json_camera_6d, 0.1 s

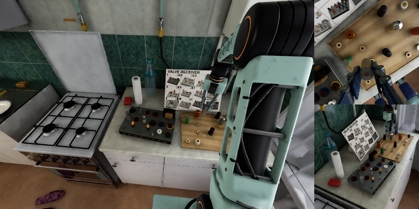R 275 11 711, 1 72 70, 89 32 -33, 26. Base. Camera 712, 0 -72 -69
{"arm": {"position": [0.275, 0.011, 0.711], "rotation": [0.460, -0.620, 0.635, 0.888, 0.316, -0.334], "gripper": 0.026}, "base": [0.000, 0.000, 0.000]}

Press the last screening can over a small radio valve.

{"arm": {"position": [0.214, 0.007, 0.713], "rotation": [0.413, -0.628, 0.660, 0.911, 0.286, -0.297], "gripper": 0.018}, "base": [0.000, 0.000, 0.000]}
